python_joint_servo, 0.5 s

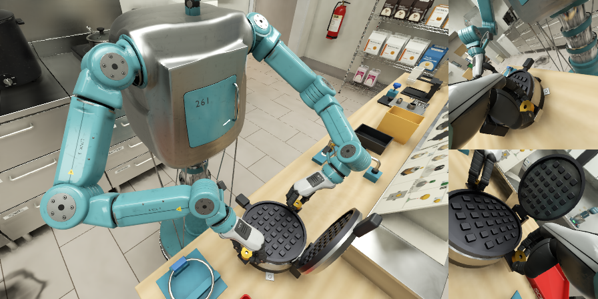R joints 28 42 -50 116 22 -63 36, 443 -154 891, 6 1 -100, 92 38 6, 22, tips 15 27 124, 21 65 125, 4 64 124. L joints 58 25 -68 72 97 -74 -79, 444 83 890, -2 -5 -100, 40 91 -5, 21, tips 16 -29 123, 23 -64 125, 3 -65 124. Torso joints 380. Base. Camera 578 -393 1495, -53 52 -67, 68 73 4
right.servo_j([0.495, 0.728, -0.874, 2.019, 0.387, -1.091, 0.623])
right.gripper.move(0.022)
right.move_thumb(0.015, 0.027, 0.124)
right.move_index(0.021, 0.065, 0.125)
right.move_middle(0.004, 0.064, 0.124)
left.servo_j([1.019, 0.445, -1.187, 1.256, 1.702, -1.295, -1.387])
left.gripper.move(0.021)
left.move_thumb(0.016, -0.029, 0.123)
left.move_index(0.023, -0.064, 0.125)
left.move_middle(0.003, -0.065, 0.124)
torso.move(0.380)
base.move(0.000, 0.000, 0.000)

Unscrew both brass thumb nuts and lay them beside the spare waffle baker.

right.servo_j([0.829, 0.818, -1.102, 1.677, 1.482, -0.875, -0.727])
right.gripper.move(0.007)
right.move_thumb(0.018, 0.050, 0.117)
right.move_index(0.020, 0.049, 0.120)
right.move_middle(0.004, 0.059, 0.122)
left.servo_j([0.836, 0.667, -1.169, 1.767, 1.030, -0.839, -0.133])
left.gripper.move(0.005)
left.move_thumb(0.019, -0.061, 0.110)
left.move_index(0.020, -0.044, 0.117)
left.move_middle(0.004, -0.055, 0.121)
